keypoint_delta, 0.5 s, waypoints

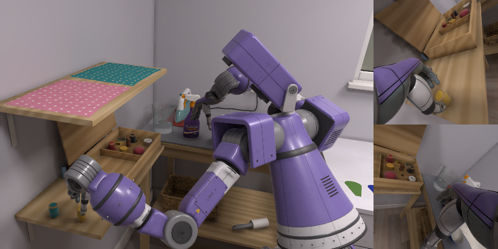R 91 493 1174, 0 100 0, -58 0 81, 96, tips 15 -12 123, 21 106 124, 4 106 125, -13 107 122. L -286 614 764, -12 99 4, 41 9 -91, 41, tips 15 -19 124, 24 -75 126, 6 -75 126, -10 -40 66. Base. Camera 676, 2 40 92, 100 -6 0

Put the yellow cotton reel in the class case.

R500500500 L501513500497500505501500496t500498500i500502500m500502500r500500500 B500500500
